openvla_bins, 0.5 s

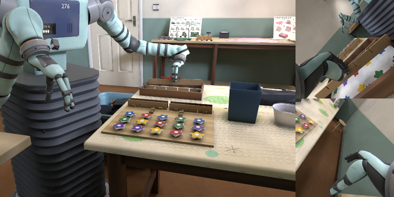R -217 7 578, 0 95 32, 77 21 -61, 81, tips 13 -10 103, 18 89 104, 3 89 105. L 137 -95 1222, -11 99 -6, 21 8 98, 0, tips 12 -39 101, 18 -44 105, 3 -48 105. Base. Camera 364, 0 -95 -32

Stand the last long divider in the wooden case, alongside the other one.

128 128 128 128 128 128 255 128 128 128 128 128 128 128 128 128 128 131 128 127 128 131 0 128 128 128 128 128 128 128 128 128 128 128 128
